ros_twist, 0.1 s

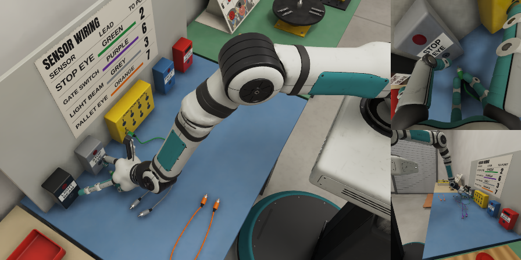R 689 328 34, 79 0 -61, -61 0 -79, 34, tips 0 -27 147, 113 -37 129, 12 22 146, -12 20 145, -113 -36 129. Base. Camera 207 618 958, 30 -49 -82, -86 -51 -1

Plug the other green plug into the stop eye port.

twist: {linear: {x: 0.005, y: -0.003, z: -0.012}, angular: {x: 0.00, y: 0.00, z: 0.00}}
gripper: {position: 0.034}
thumb: {thumb_x: 0.000, thumb_y: 0.000, thumb_z: 0.000}
index: {index_x: 0.000, index_y: 0.000, index_z: 0.000}
middle: {middle_x: 0.010, middle_y: 0.001, middle_z: 0.003}
ring: {ring_x: -0.010, ring_y: 0.001, ring_z: 0.002}
little: {little_x: 0.000, little_y: 0.000, little_z: 0.000}
cmd_vel: {linear: {x: 0.000, y: 0.000}, angular: {z: 0.00}}
